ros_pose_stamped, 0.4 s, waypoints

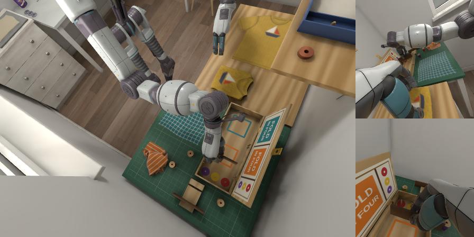R 862 -329 916, 35 5 -94, 13 -99 0, 0, tips 21 49 152, 29 68 154, 5 70 154. L 564 82 1003, 4 -8 -100, -50 86 -9, 56, tips 21 -20 153, 30 -96 155, 6 -96 154. Base. Camera 878 -437 1666, -34 16 -93, 76 62 -17
right_pose: {position: {x: 0.8618, y: -0.3286, z: 0.9157}, orientation: {x: -0.981, y: -0.066, z: -0.180, w: 0.011}}
right_gripper: {position: 0.0002}
right_thumb: {thumb_x: 0.0210, thumb_y: 0.0486, thumb_z: 0.1524}
right_index: {index_x: 0.0295, index_y: 0.0685, index_z: 0.1542}
right_middle: {middle_x: 0.0052, middle_y: 0.0700, middle_z: 0.1543}
left_pose: {position: {x: 0.5641, y: 0.0815, z: 1.0031}, orientation: {x: -0.259, y: 0.965, z: -0.042, w: 0.011}}
left_gripper: {position: 0.0558}
left_thumb: {thumb_x: 0.0212, thumb_y: -0.0197, thumb_z: 0.1531}
left_index: {index_x: 0.0298, index_y: -0.0958, index_z: 0.1546}
left_middle: {middle_x: 0.0060, middle_y: -0.0959, middle_z: 0.1541}
base: {forward: 0.0000, left: 0.0000, turn_left: 0.000}

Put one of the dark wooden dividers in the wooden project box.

right_pose: {position: {x: 0.8655, y: -0.2117, z: 0.9103}, orientation: {x: -0.982, y: -0.065, z: -0.178, w: 0.015}}
right_gripper: {position: 0.0000}
right_thumb: {thumb_x: 0.0242, thumb_y: 0.0725, thumb_z: 0.1434}
right_index: {index_x: 0.0288, index_y: 0.0527, index_z: 0.1477}
right_middle: {middle_x: 0.0059, middle_y: 0.0617, middle_z: 0.1506}
left_pose: {position: {x: 0.5641, y: 0.0816, z: 1.0031}, orientation: {x: -0.259, y: 0.965, z: -0.042, w: 0.011}}
left_gripper: {position: 0.0559}
left_thumb: {thumb_x: 0.0208, thumb_y: -0.0198, thumb_z: 0.1533}
left_index: {index_x: 0.0297, index_y: -0.0953, index_z: 0.1548}
left_middle: {middle_x: 0.0059, middle_y: -0.0962, middle_z: 0.1545}
base: {forward: 0.0001, left: 0.0002, turn_left: 0.000}
